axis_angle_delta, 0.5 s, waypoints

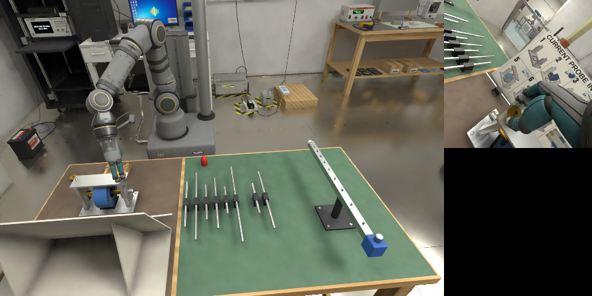R 443 -107 135, -1 0 -100, 98 21 -1, 21, tips 11 22 104, 18 55 105, 4 57 105. Base. Camera 1022 159 637, -80 5 -60, 9 100 -2

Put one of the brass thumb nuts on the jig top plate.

position: 0.2 0.0 0.1; rotation: -0.01 0.00 -1.00 60.5; gripper: 0.6; thumb: 0.3 1.2 -0.3; index: 0.0 -0.7 -0.2; middle: 0.1 -0.6 -0.2
base: 0.0 0.0 0.0
